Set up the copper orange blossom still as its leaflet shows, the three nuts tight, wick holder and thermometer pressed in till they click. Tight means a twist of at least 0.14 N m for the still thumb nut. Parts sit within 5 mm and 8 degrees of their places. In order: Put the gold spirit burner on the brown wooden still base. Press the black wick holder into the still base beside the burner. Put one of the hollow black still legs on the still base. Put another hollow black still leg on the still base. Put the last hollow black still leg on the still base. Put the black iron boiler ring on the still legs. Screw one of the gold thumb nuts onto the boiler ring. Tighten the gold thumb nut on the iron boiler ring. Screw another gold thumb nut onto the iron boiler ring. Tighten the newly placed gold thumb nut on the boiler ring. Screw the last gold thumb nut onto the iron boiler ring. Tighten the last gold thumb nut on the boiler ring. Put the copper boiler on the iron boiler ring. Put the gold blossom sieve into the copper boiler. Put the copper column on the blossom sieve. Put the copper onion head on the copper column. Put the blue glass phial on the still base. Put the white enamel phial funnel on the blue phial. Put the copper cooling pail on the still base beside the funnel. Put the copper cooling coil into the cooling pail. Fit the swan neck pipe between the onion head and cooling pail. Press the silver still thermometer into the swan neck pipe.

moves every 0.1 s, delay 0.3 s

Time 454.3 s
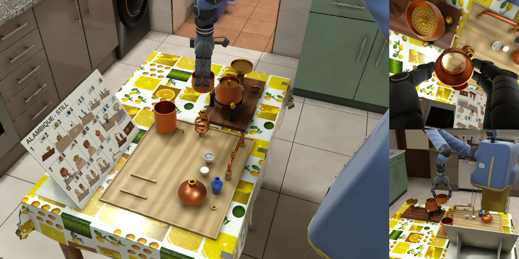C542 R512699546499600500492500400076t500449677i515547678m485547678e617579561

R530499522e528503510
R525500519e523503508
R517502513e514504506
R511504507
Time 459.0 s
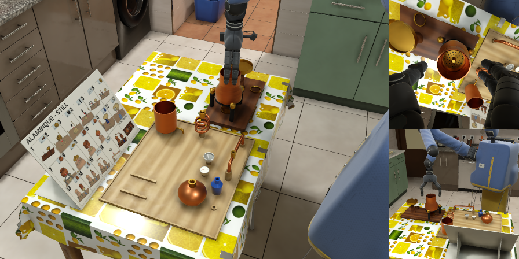C542 R537703565500600500492500400122t500427677i515571678m485571678e642582570

R487497459
R485499452500498500500e477497492
R484501448e474496490
R484501446500499500500e472498491
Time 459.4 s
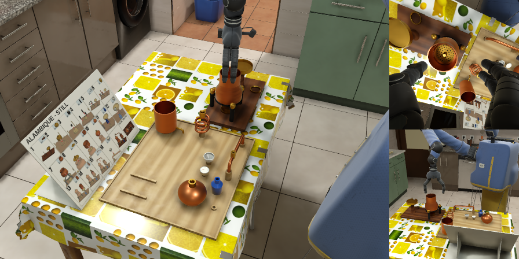C542 R534697556499600500493500400123t500427677i515571678m485572678e640578567

R483502446499498500500e470501491
R483504447499498500500e468502490
R483508448499498500500e466504489
R483510449499498500500e466506488
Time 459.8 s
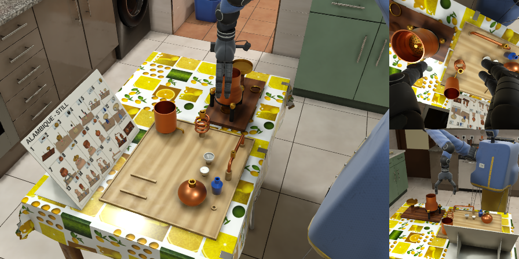C542 R527698533500600501495501400123t500427677i515572678m485572678e628576562

R483512449499498500500e465507487
R484512448499498501500
R484513449500498501500
R484513448500498500500e461509481
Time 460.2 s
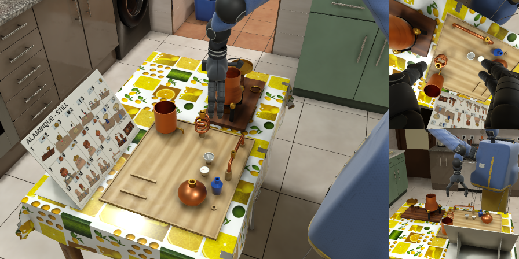C542 R519702510500600500498500400123t500427677i515572678m485572678e613576556

R485513447499498500500e462508479
R486511449499498500500e465509479
R485512449499498501500e464510477
R484513448500498501500
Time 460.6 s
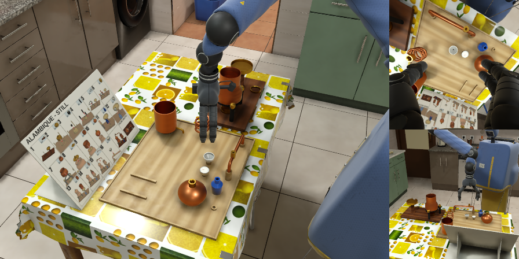C542 R511708488500600500501500400123t500427677i515572678m485572678e595579548

R485514453500498500500
R486515457499498500500
R490516467
R495518479500499501500
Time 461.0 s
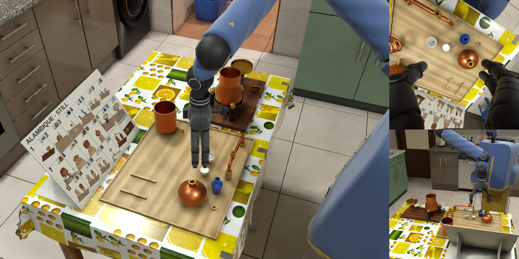C542 R505714465500600501504500400123t500427677i515572678m485572678e578582536

R497520487e486513493
R498523492e488515496
R499526496e490519500
R500528499e490521503
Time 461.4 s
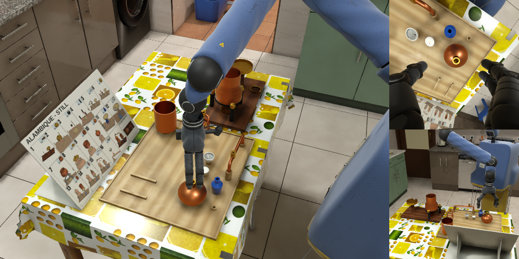C542 R501722453500600500506500400123t500427677i515572678m485572678e566588527

R500526500e491519503
R500521499e493516502
R501515498e495512502
R501508499
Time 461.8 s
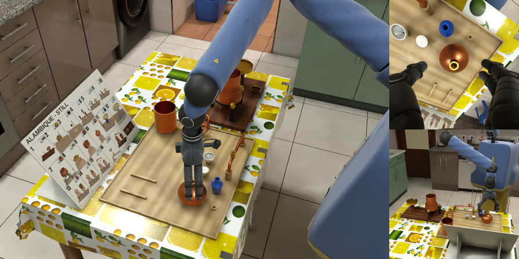C542 R500734452500600500505500400123t500427677i515572678m485572678e561595526

hold
hold
R500499499
hold
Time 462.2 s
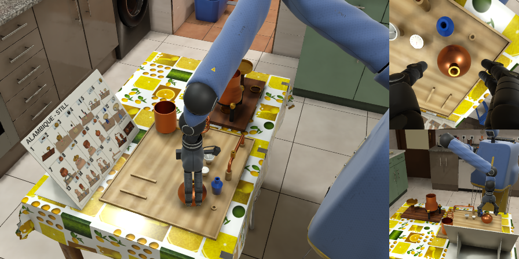C542 R500740452500600500505500400123t500427677i515572678m485572678e558600526

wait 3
R501500499
hold
R500499499
hold
hold
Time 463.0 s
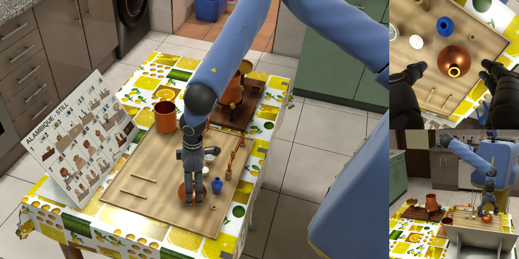C542 R500741452500600500506500400123t500427677i515572678m485572678e558600527

R500502499
R500506499
R500510499
R500513499
R500515499
R500515498
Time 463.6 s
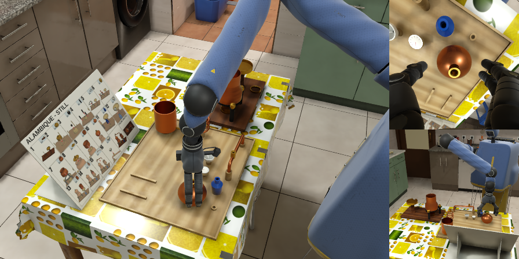C542 R500742452500600500506500400123t500427677i515572678m485572678e558601527

R500511499
R500506499
R500502499
hold
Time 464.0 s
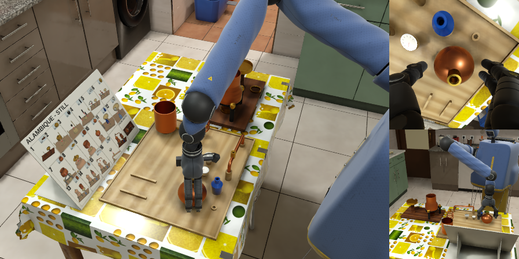C542 R500748452500600500506500400123t500427677i515572678m485572678e556606527

hold
Rt500505500i500497500m500496500
Ri500496500m500495500
Ri500496500m500495500
Rt500502500i500496500m500495500
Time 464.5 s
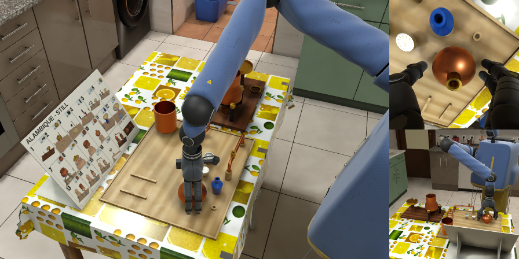C542 R500751452500600500506500400122t500427677i515571678m485572678e555608527

Rt500502500i500496500m500495500
Rt500502500i500496500m500495500
Rt500503500i500496500m500495500
Rt500503500i500496500m500495500
Rt500504500i500495500m500495500
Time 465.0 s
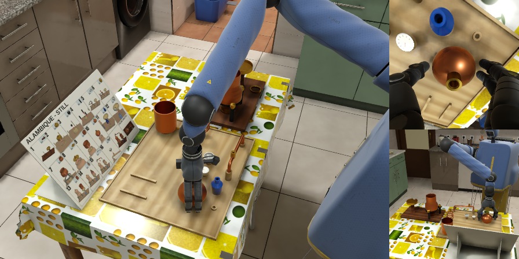C542 R500751452500600500506500400111t500432677i515566678m485565678e555608527

Rt500504500i500495500m500495500
Rt500504500i500495500m500495500
Rt500504500i500495500m500495500
Rt500504500i500495500m500495500
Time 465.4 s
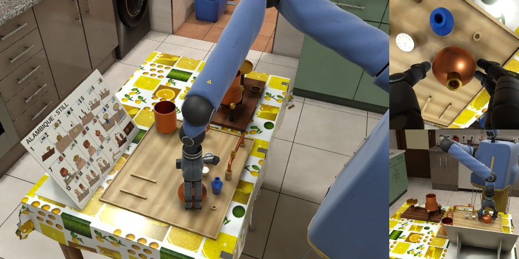C542 R500751452500600500506500400102t500435677i515561678m485559678e555608527

Rt500504500i500495500m500500501
Rt500499500i500495500
Rt500503500i500498500m500497500
Rt500511500i500493500m500491499
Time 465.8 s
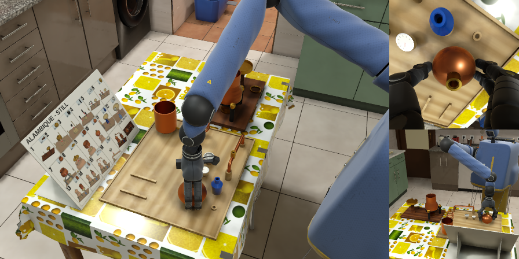C542 R500751452500600500506500400092t500440677i515555678m485554678e555608527

Rt500518499i500488499m500486498
Rt500519499i500486499m500485499
Rt500520499i500484499m500484499
R500495499
R500491499e503493499
R501484498
R501477498
R500469499
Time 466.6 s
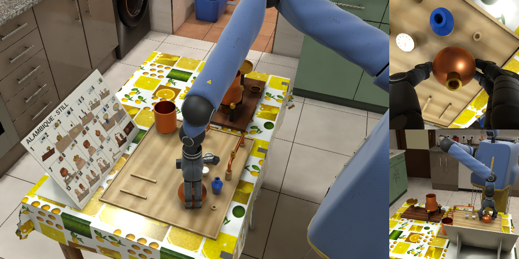C542 R500750452500600500506500400088t500442677i515553678m485553678e555608527

R500464499
R499461499e512476499
R499461500e513475499
R500461500e513477500
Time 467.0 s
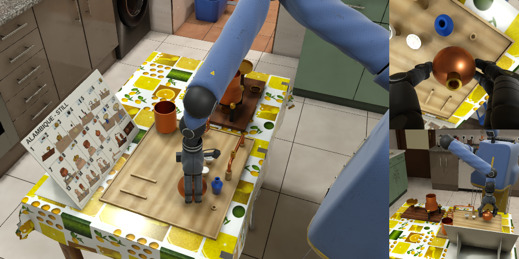C542 R500743452500600500505500400088t500442677i515553678m485553678e558601527

R502463501e514479501
R503466504e515480502
R504470508e515483505
R504473512e517486508
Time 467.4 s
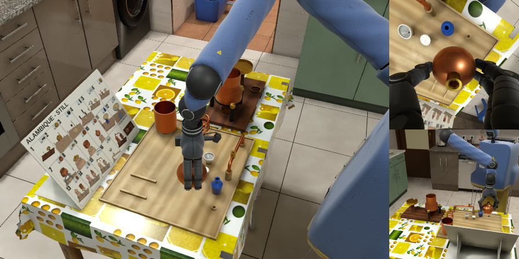C542 R500724452499600500506500400088t500442677i515553678m485553678e564590526

R506477517e519488511
R508479525e522489515
R510480530e525489518
R512486536e528493522
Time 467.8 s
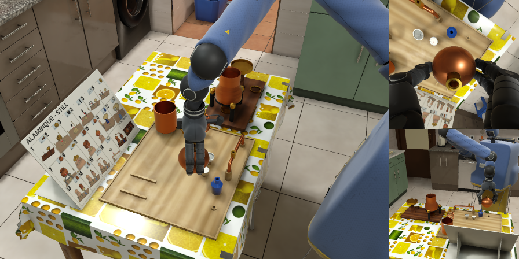C542 R501711456499600500506500400088t500442677i515553678m485553678e572581528

R513490541e529496524
R514492543e530498524
R514493544e531498523
R514493545e532499522
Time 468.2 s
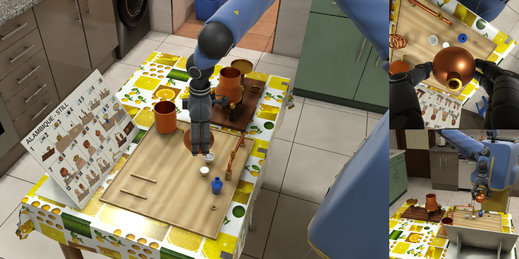C542 R506703469499600500506500400088t500442677i515553678m485553678e583577536

R515492546e532498521
R515492545e531498519
R515491544e531499517
R515492545e531500516
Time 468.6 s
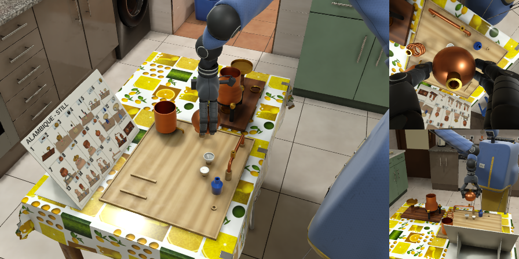C542 R512701490500600499506499400088t500443677i515553678m485553678e598575547

R514492545e529500515
R514492544e528500513
R515492543e528501512
R515492544e527502511
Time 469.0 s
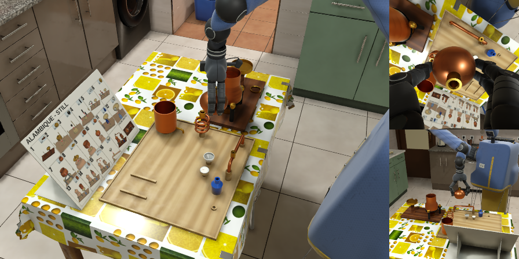C542 R519698511500600499506499400088t500443677i515553678m485553678e613575555

R515493544e525502510
R515493545e524502509
R514492544e523501508
R514492543e521502507
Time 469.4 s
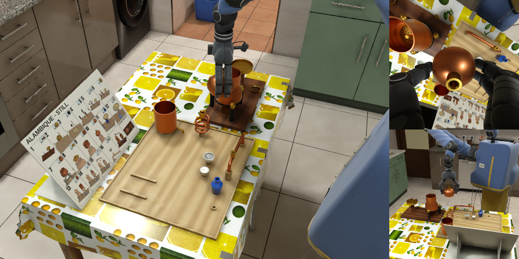C542 R525696529500600499506499400088t500443677i515553678m485553678e627575561

R514492540e518502506
R512494534e514502505
R509497526e509503504
R506501516e505504503
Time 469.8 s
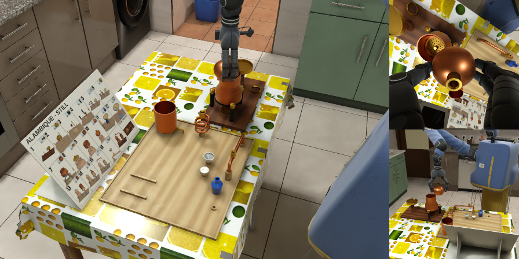C542 R531693549499600499506499400088t500443677i515553678m485553678e638575565

R504504509
R502507504
R500509501
R500508499
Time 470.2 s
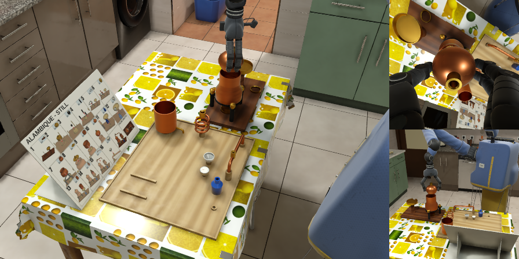C542 R536692564500600499506499400088t500443677i515553678m485553678e643576566

R500506498
hold
R500499498
hold
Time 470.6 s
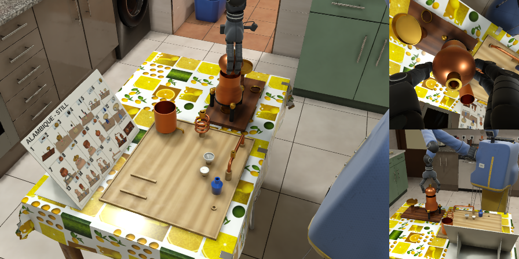C542 R537697566500600500506500400088t500443677i515553678m485553678e643578568

hold
R500500498
R500502498
R500502498
R500502498
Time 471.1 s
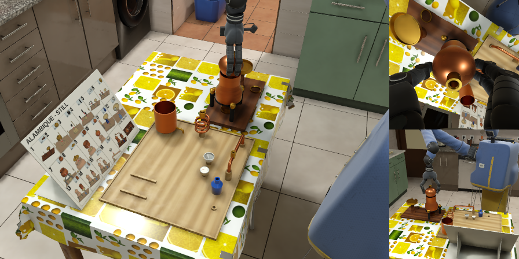C542 R537698566500600500506500400088t500443677i515553678m485553678e643579568

R500503498
R500503499
R500502499
R500502498
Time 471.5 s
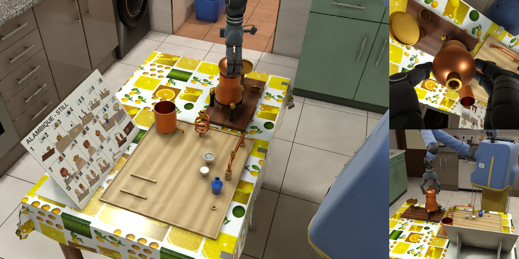C542 R537700566500600500506500400088t500443677i515553678m485553678e642580569

R500502498
R500502498
hold
hold
